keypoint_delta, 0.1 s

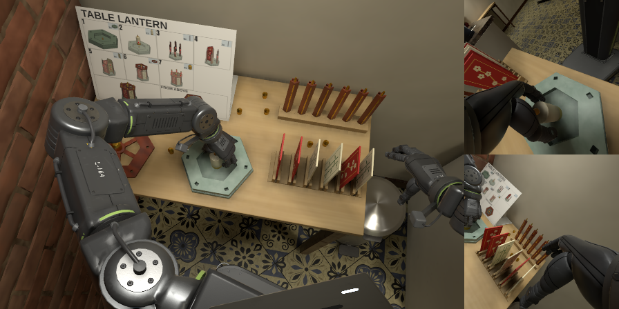R 336 754 225, -15 98 10, -13 -12 98, 81, tips 13 -10 103, 18 89 104, 3 90 105, -11 90 102, -24 88 86. L -48 988 355, -24 96 12, -85 -27 45, 50, tips 13 -8 104, 20 -71 106, 5 -71 105, -9 -34 55, -18 -33 50. Base. Camera 1063, 0 94 34, 100 0 0

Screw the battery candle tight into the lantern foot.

R500500500t500500500i500500500m500500500r500500500l500500500 L502499520486502417509502502t500500500i500500500m500500500r500500499l500500500 B500500500
